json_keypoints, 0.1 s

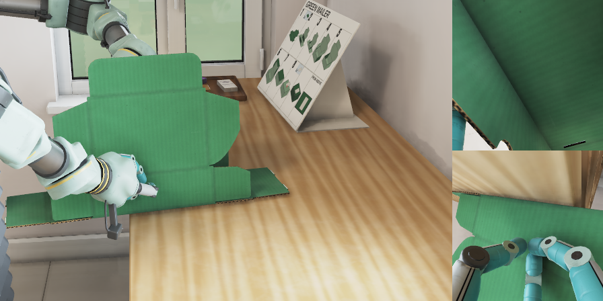R 503 -110 842, 50 74 -44, -77 61 15, 6, tips 0 -10 147, 8 5 146, -6 12 147. L 495 47 799, -1 3 -100, 22 -98 -3, 100, tips 0 96 140, 30 -18 150, -36 -23 147. Base. Camera 494 -1341 1355, 12 93 -34, 99 -13 0
{"right": {"points": [442.5, -199.1, 895.0, 512.8, -117.7, 840.2, 492.9, -101.9, 844.2], "thumb": [0.0, -9.6, 146.9], "index": [7.9, 4.7, 146.4], "middle": [-6.3, 12.2, 146.9]}, "left": {"points": [496.1, 43.7, 918.5, 508.4, -11.8, 796.8, 482.3, 105.7, 800.2], "thumb": [0.0, 96.4, 139.7], "index": [30.3, -18.2, 150.0], "middle": [-36.4, -22.6, 146.7]}, "base": [0.0, 0.0, 0.000]}

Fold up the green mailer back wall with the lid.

{"right": {"points": [443.3, -188.5, 896.3, 513.7, -108.4, 839.5, 492.3, -91.7, 843.3], "thumb": [0.0, -9.5, 147.4], "index": [8.1, 5.0, 146.6], "middle": [-6.3, 13.2, 148.9]}, "left": {"points": [493.9, 58.6, 921.7, 508.1, -9.6, 807.7, 482.7, 104.7, 796.8], "thumb": [0.0, 96.3, 139.8], "index": [30.0, -17.9, 149.9], "middle": [-35.4, -16.6, 147.7]}, "base": [0.0, 0.1, 0.000]}
